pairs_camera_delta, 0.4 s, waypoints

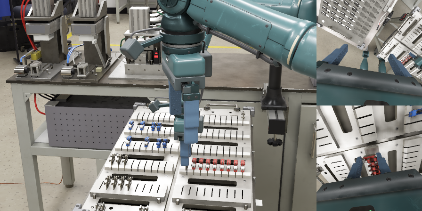R 72 134 1257, 3 93 36, 16 -36 92, 39. L 40 25 794, 2 93 37, -16 -36 92, 110. Base. Camera 1432, -2 -93 -37

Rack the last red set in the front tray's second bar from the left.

R: position x=+5 y=+0 z=+6 rotation rx=+0.0 ry=+0.1 rz=+0.1 grip=-10 | L: position x=+0 y=+0 z=+0 | base forward=+0 left=+0 turn_left=+0.0
